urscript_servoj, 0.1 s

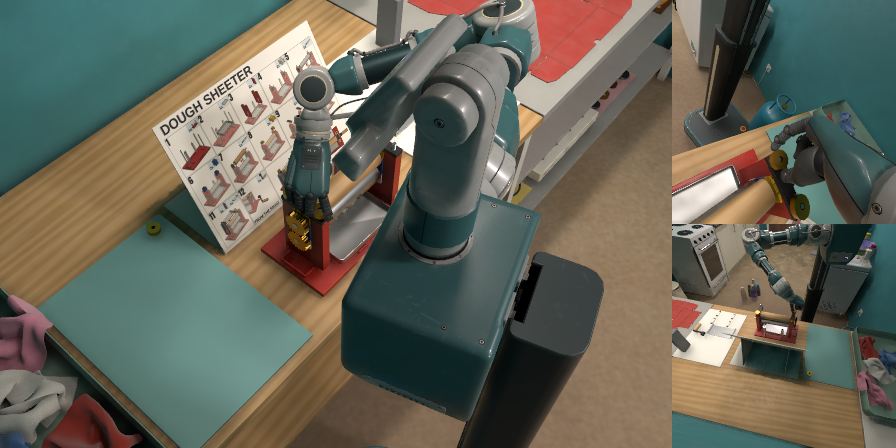R joints 30 84 -51 116 115 -69 -90, 319 -266 195, 0 0 -100, -32 95 0, 7, tips -2 31 124, 32 60 125, 6 45 69, -10 41 62, -22 41 56. Torso joints 843. Base. Camera -39 460 1220, 25 -55 -80, -91 -41 0
servoj([0.5207, 1.4670, -0.8876, 2.0242, 1.9987, -1.2079, -1.5630])
rq_move(238)
set_thumb([-0.002, 0.031, 0.124])
set_index([0.032, 0.060, 0.125])
set_middle([0.006, 0.045, 0.069])
set_ring([-0.010, 0.041, 0.062])
set_little([-0.022, 0.041, 0.056])
set_torso([0.843])
set_base([0.000, 0.000, 0.0000])

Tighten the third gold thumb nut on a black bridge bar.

rq_move(255)
set_thumb([0.007, 0.039, 0.124])
set_index([0.025, 0.051, 0.123])
set_little([-0.021, 0.041, 0.056])
set_base([0.000, 0.000, 0.0003])
